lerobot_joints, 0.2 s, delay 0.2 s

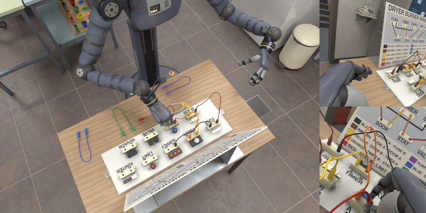R joints 11 41 -29 114 18 -51 39, 533 -198 54, 24 17 -96, 96 11 26, 0, tips 15 36 124, 16 59 125, 7 44 67, -10 40 59, -21 40 54. L joints 17 31 3 88 88 -74 0, 539 236 140, -15 -79 -59, -96 25 -9, 96, tips 15 12 123, 21 -106 124, 4 -106 125, -13 -107 122, -28 -104 102. Torso joints 764. Camera 941 -442 1131, -42 20 -89, 51 86 -4
{"right_j1.pos": 11.1, "right_j2.pos": 40.9, "right_j3.pos": -29.4, "right_j4.pos": 113.5, "right_j5.pos": 18.2, "right_j6.pos": -51.4, "right_j7.pos": 39.1, "right_grip.pos": 0, "right_thumb_x.pos": 15.3, "right_thumb_y.pos": 36.0, "right_thumb_z.pos": 124.2, "right_index_x.pos": 15.8, "right_index_y.pos": 58.5, "right_index_z.pos": 125.2, "right_middle_x.pos": 6.8, "right_middle_y.pos": 43.8, "right_middle_z.pos": 66.8, "right_ring_x.pos": -10.0, "right_ring_y.pos": 40.3, "right_ring_z.pos": 59.2, "right_little_x.pos": -21.3, "right_little_y.pos": 40.2, "right_little_z.pos": 53.6, "left_j1.pos": 16.8, "left_j2.pos": 31.4, "left_j3.pos": 2.6, "left_j4.pos": 88.4, "left_j5.pos": 87.8, "left_j6.pos": -74.1, "left_j7.pos": -0.4, "left_grip.pos": 100, "left_thumb_x.pos": 15.0, "left_thumb_y.pos": 12.0, "left_thumb_z.pos": 123.1, "left_index_x.pos": 21.1, "left_index_y.pos": -105.7, "left_index_z.pos": 124.2, "left_middle_x.pos": 4.0, "left_middle_y.pos": -106.2, "left_middle_z.pos": 125.3, "left_ring_x.pos": -12.5, "left_ring_y.pos": -106.9, "left_ring_z.pos": 121.5, "left_little_x.pos": -28.1, "left_little_y.pos": -104.4, "left_little_z.pos": 102.2, "t1.pos": 763.7}

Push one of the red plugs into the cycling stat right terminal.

{"right_j1.pos": 11.4, "right_j2.pos": 42.3, "right_j3.pos": -28.7, "right_j4.pos": 112.2, "right_j5.pos": 23.7, "right_j6.pos": -49.0, "right_j7.pos": 38.8, "right_grip.pos": 0, "right_thumb_x.pos": 15.9, "right_thumb_y.pos": 43.0, "right_thumb_z.pos": 121.7, "right_index_x.pos": 16.6, "right_index_y.pos": 51.2, "right_index_z.pos": 122.6, "right_middle_x.pos": 6.8, "right_middle_y.pos": 43.8, "right_middle_z.pos": 63.3, "right_ring_x.pos": -10.0, "right_ring_y.pos": 41.3, "right_ring_z.pos": 57.0, "right_little_x.pos": -21.3, "right_little_y.pos": 41.0, "right_little_z.pos": 51.9, "left_j1.pos": 16.9, "left_j2.pos": 31.4, "left_j3.pos": 2.6, "left_j4.pos": 88.3, "left_j5.pos": 87.8, "left_j6.pos": -74.1, "left_j7.pos": -0.4, "left_grip.pos": 100, "left_thumb_x.pos": 15.0, "left_thumb_y.pos": 12.0, "left_thumb_z.pos": 123.1, "left_index_x.pos": 21.1, "left_index_y.pos": -105.6, "left_index_z.pos": 124.2, "left_middle_x.pos": 4.0, "left_middle_y.pos": -106.2, "left_middle_z.pos": 125.3, "left_ring_x.pos": -12.6, "left_ring_y.pos": -106.9, "left_ring_z.pos": 121.5, "left_little_x.pos": -28.2, "left_little_y.pos": -104.4, "left_little_z.pos": 102.2, "t1.pos": 763.7}
